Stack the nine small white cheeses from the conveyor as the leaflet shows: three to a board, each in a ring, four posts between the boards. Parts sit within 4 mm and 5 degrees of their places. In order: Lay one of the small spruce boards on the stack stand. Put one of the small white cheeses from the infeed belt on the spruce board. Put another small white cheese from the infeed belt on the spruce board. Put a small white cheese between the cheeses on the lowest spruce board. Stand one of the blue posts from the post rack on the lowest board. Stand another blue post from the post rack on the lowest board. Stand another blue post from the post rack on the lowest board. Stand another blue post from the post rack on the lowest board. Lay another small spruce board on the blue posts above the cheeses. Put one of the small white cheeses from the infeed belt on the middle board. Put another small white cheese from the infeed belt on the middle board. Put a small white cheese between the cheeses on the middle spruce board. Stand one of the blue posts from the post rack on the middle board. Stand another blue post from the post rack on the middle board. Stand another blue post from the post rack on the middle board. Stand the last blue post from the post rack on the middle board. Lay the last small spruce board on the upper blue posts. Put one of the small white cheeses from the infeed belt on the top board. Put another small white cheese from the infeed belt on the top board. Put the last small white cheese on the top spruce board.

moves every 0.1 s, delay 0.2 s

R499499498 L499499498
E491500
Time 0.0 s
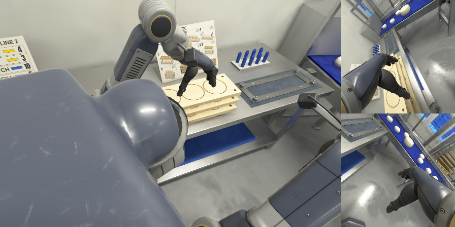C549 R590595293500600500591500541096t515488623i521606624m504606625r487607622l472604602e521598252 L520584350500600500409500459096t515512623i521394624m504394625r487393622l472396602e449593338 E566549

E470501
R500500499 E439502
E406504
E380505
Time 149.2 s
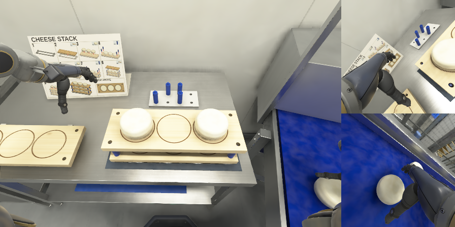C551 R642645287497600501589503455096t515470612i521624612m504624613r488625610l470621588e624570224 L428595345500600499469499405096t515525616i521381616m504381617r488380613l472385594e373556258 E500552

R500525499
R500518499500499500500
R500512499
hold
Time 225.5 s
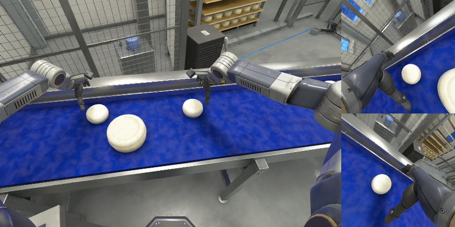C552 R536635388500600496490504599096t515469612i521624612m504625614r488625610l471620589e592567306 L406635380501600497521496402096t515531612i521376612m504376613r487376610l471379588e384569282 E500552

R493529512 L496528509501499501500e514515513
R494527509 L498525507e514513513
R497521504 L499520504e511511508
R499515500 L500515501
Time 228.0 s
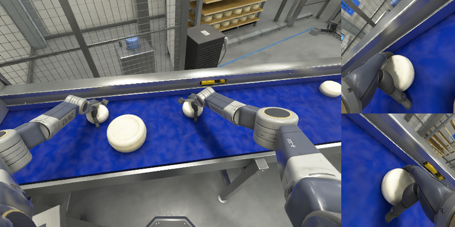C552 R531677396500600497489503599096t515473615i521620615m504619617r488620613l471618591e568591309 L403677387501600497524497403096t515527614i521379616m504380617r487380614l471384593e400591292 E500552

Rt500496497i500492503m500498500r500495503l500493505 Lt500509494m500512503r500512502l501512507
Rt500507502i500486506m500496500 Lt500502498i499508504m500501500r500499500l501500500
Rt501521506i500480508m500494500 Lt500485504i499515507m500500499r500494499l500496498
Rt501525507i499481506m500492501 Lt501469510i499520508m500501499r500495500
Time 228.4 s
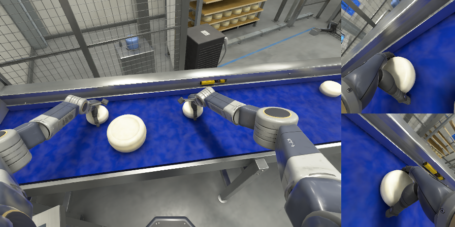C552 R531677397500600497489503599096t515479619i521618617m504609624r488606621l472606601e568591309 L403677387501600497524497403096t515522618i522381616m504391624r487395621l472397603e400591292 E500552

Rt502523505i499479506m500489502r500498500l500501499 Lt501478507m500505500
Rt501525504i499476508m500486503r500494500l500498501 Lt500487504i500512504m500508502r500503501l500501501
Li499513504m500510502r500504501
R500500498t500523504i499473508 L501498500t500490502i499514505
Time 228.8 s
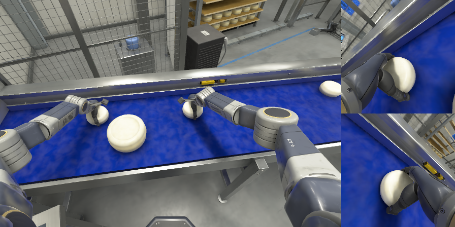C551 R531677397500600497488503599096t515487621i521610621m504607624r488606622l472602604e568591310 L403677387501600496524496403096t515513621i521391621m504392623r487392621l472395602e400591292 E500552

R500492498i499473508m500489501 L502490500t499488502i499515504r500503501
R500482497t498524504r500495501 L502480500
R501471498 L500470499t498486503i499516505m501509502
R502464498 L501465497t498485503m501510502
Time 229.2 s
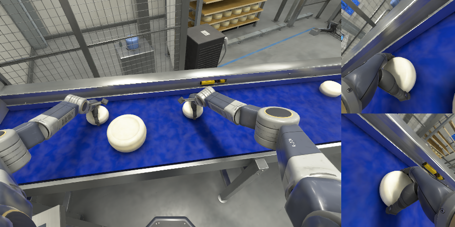C552 R531676396500600497489503599096t516485621i522614621m504604626r488601622l473598606e569590309 L403676386501600496524496403096t517513621i521391621m503394624r487396622l472396602e399591292 E500552

R501470497 L501470498t498483503i499516504m501510501
R501480498 L501480499e497490503
R500490499i497473508m501491501e498494503 L501490499e499494504
Re496496503 Le501498503
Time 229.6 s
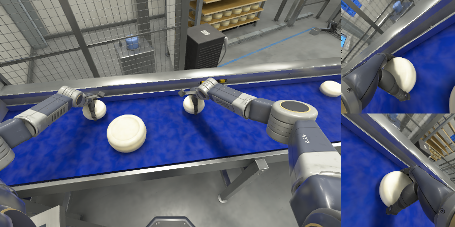C552 R531664396500600497489503599096t516484621i522614621m504604626r487600622l473598605e576585310 L403664387501600497524497403096t517514621i521391622m504394625r487397623l472396602e394585289 E500552

hold
hold
Lt497483503i499516504m501510501r500501500
Rt497526504m501491500
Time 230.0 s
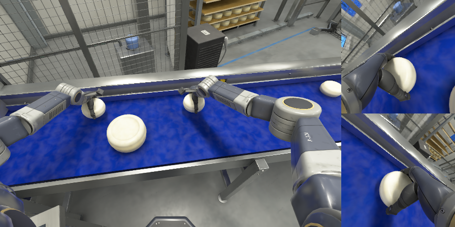C552 R530662396500600496489504599096t516484621i521613621m504604626r487600622l473598605e576583310 L403662386501600496524496403096t517514621i521392622m504394624r487397623l472396602e393583289 E500552

R502497498
R502496497 L502496498t497483503r500499500
hold
R501497498t497525503r501496501
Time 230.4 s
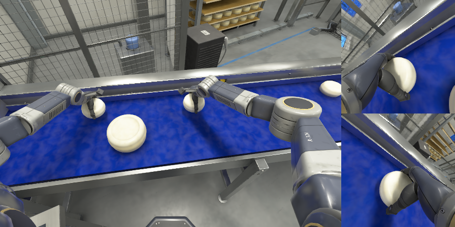C552 R531662396500600497489503599096t516484621i522613621m504604626r487600622l473599605e576583310 L403662386501600497524496403096t516514621i521393622m504395624r487398622l472396602e393583289 E500552

Lr500501500
Rt496524503
R501494494 L504494495
R501487487 L511488490500501500500
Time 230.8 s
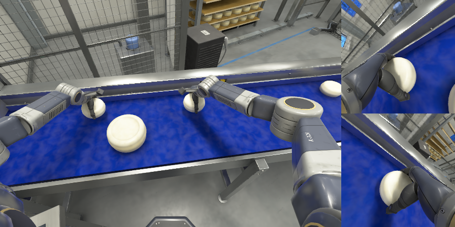C552 R531662396500600497489503599096t516485622i522615620m504606625r487601622l473599605e577582310 L403662386501600497524496403096t516514621i521393622m504394624r487397622l472396602e393583289 E500552

R502478478t495523503i498471508r501495501 L519480483500502500500t497484503m501511501r500499500
R503471469 L526473476500504500500
R503467464e527481491 L531469472500505500500e487486490
R502465463e525479491 L533468472500505500500t498485503r500502500e489484491
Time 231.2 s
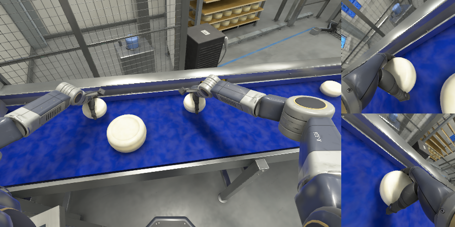C552 R531657391500600497489503599096t516484622i522616620m504606625r488602622l473599605e583580308 L408658382501600497523496403096t516514621i522393622m504394624r487397622l472396602e390581286 E500552

R502465463499501500500e523481490 L533469472500505500500e492485493
R503466463t496522503i497469509m502488501e521482489 L532470472500504500500e493486494
R502466463e519482489 L532469472499504500500r500497500e495486496
R502465463e517481488 L533468472499505500500e497484500
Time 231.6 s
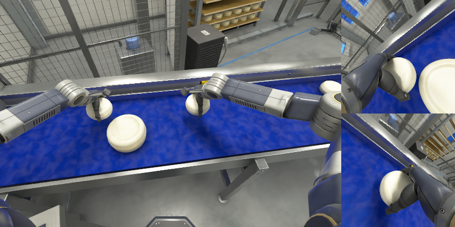C552 R531643376500600497489503599096t515484622i522616619m504606625r488602622l473599605e595571303 L421645371500600497515497401096t515514621i522393622m504395624r487398622l472396602e384575280 E500552

R502464463e515480488 L533468472500505500500t498485503r500499500e498485501
R502465463t495521503i497468509e514481488 L533469472500505500500r501503501e499486502
R502465463499501500500e512481488 L532469473499505500500e501486505
R502465463e511480488 L532469473499505500500e502484507
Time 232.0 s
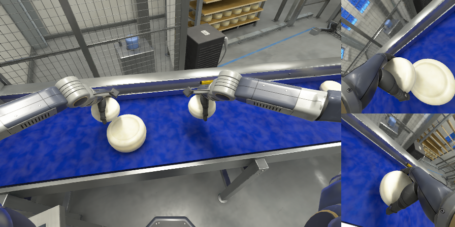C552 R532630362500600497490503599096t515484622i522616619m505606625r488602622l473599605e604563297 L433634361500600497509497400096t515514621i522393622m504395624r487395622l472396602e381568278 E500552

R502465463e510480488 L533469472499505499500e503484510
R502466464e509479487 L533468472500505499500e505484512
R501468466t496520503i497467509m501489501e506481489 L532469472500505500500e509484513
R501472471e504484491 L532469472499505500500t499486503m500512502r500501500e512483515
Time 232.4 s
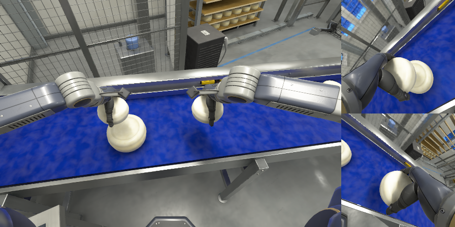C552 R533613344500600497491503600096t515484621i522616619m505606625r488602622l473599605e610554291 L449619347500600497501497400096t515514621i522393622m504395624r488398623l472396602e382562280 E500552

R501479478e503488493 L530471475499504500500e512484516
R501485484500501500500 L526475479500504500500e513485516
R500490491 L520481483500503500500
R499495496t496519503i497466509r501494501 L514486488499502500500
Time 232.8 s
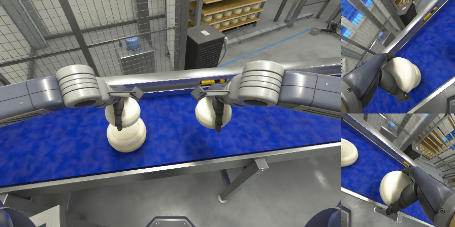C552 R534602332501600497491503600096t515484621i522616619m505606625r488602622l473599605e613547286 L463606336500600497494497400096t516514621i521393622m504395625r488398623l472396602e385554287 E500552

R499497498 L508491493
L503495496
Li498516504r500502500
Ri497465509
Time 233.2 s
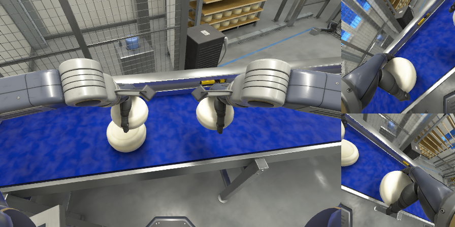C552 R533600330500600497492503600096t515484621i521616620m505606625r488601622l473599605e612546286 L469600331499600497491496400096t516514621i521393622m504395625r488398623l472396602e389550291 E500552

hold
Lr501500500
L499498499
R499498499 L498499499
R498498499 Lt497485503m501511501r500502500
R499498499
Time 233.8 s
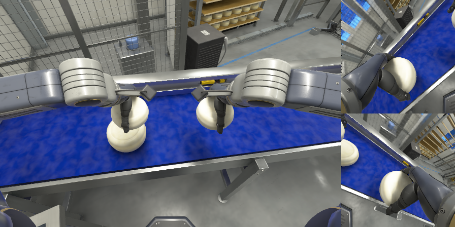C552 R534600330500600497492503600096t515483621i521616620m505606625r488601622l473599605e613546286 L469600330499600496491496400096t516515621i521393622m504395625r488398623l472396602e389550291 E500552

Rt497519503i497464509
Li499516504r500499500
hold
Re500511503
Re501523505 L500498499
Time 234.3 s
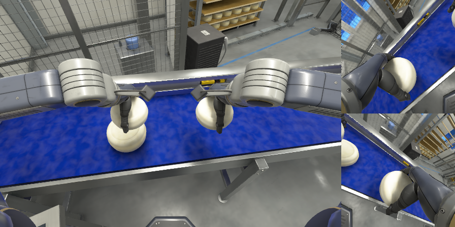C552 R533600330500600497492503600096t515483621i521616620m505606625r488601622l473599605e612546286 L469601330500600496491496400096t516515621i521393622m504395625r488399623l472396602e389551290 E500552

Ri498463509e500523505
hold
hold
hold
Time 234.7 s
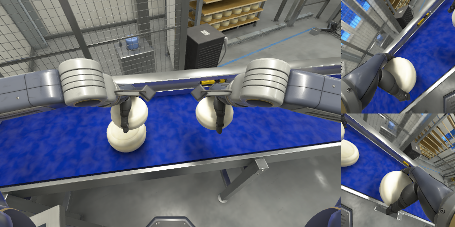C552 R533600330500600497492503600096t515483621i521616620m505606625r488601622l473599605e613553287 L469601331500600496491496400096t516514621i521393622m504395625r488398623l472396602e389551290 E500552

Rt497519503i497462509r501494501
B500500502
B501500506
B501500512
B501499518
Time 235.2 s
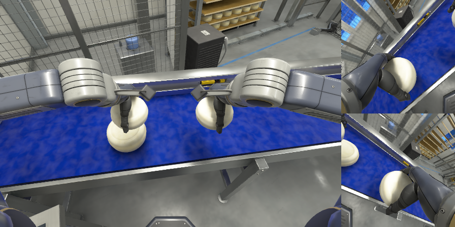C552 R533600330500600497492503600096t516483621i522616620m505606625r488601622l473599605e612554287 L469600330500600496491496400096t516514621i521393622m504395625r488398623l472396602e389551290 E500552

B502499524
Ri497461509 B502499529
B502499533
B503499538
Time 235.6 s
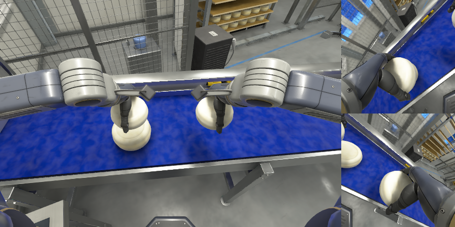C552 R533600330500600497492503600096t516483621i522616620m505606625r488601622l473599605e612554287 L469601331499600496491496400096t516514621i521393622m504395625r488398623l472396602e389551290 E500552

B503499543
B503499547
B504498552
Rt497520503i497460509m501490501 B505498556
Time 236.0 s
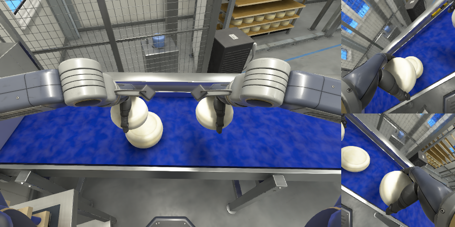C552 R533600330500600497492503600096t516483621i521616620m505606625r488601622l473599605e611554290 L469600331499600496491496400096t516514621i521393622m504395625r488398623l472396602e388551289 E500552

B505499560
B504499563
B504498567
B505498570
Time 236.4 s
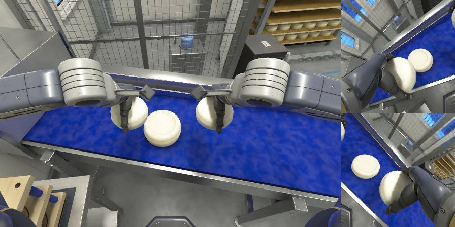C552 R533600330500600497492503600096t516483621i521616620m505606625r488601622l473599605e612554287 L469600331499600496491496400096t516514621i521393622m504395625r488398623l472396602e388551290 E500552

B506498573
B506498575
B506498578
B506498580
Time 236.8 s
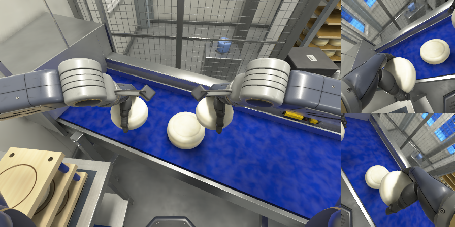C552 R533600330500600497492503600096t516483621i521616620m505606625r488601622l473599605e612554288 L469600330500600496491496400096t516514621i521393622m504395625r488398623l472396602e389551291 E500552

R499498498 B506498581
B506498582
B506498583
Rt495520503i498460509m501491500r502493501 B506498583
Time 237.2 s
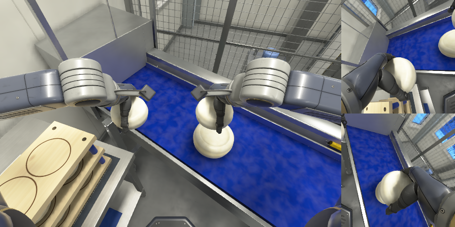C552 R533600330500600496492504600096t516483621i521616620m505606625r488601622l473599605e612554287 L469601330500600496491496400096t516514621i521393622m504395625r488398623l472396602e389551290 E500552

Lt496486502i500517504m501512501 B506498583
B506498583
B506498583
B506497582
